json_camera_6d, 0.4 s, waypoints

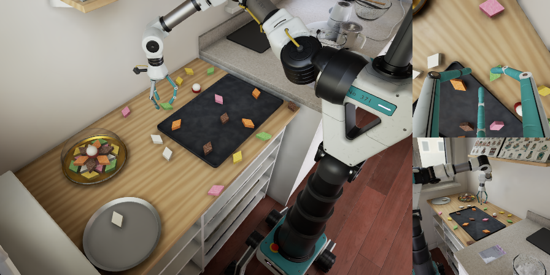R -195 -155 1268, 0 67 74, 41 -67 62, 56, tips 0 -34 200, 30 17 199, -30 17 199. Base. Camera 915, 0 -67 -74
{"arm": {"position": [-0.195, -0.155, 1.268], "rotation": [-0.914, -0.301, 0.273, 0.406, -0.675, 0.616], "gripper": 0.056, "thumb": [0.000, -0.034, 0.200], "index": [0.030, 0.017, 0.199], "middle": [-0.030, 0.017, 0.199]}, "base": [0.000, 0.000, 0.000]}

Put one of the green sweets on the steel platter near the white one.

{"arm": {"position": [-0.187, -0.163, 1.334], "rotation": [-0.920, -0.292, 0.260, 0.391, -0.685, 0.615], "gripper": 0.056, "thumb": [0.000, -0.034, 0.200], "index": [0.029, 0.017, 0.199], "middle": [-0.030, 0.017, 0.199]}, "base": [0.000, 0.000, 0.001]}
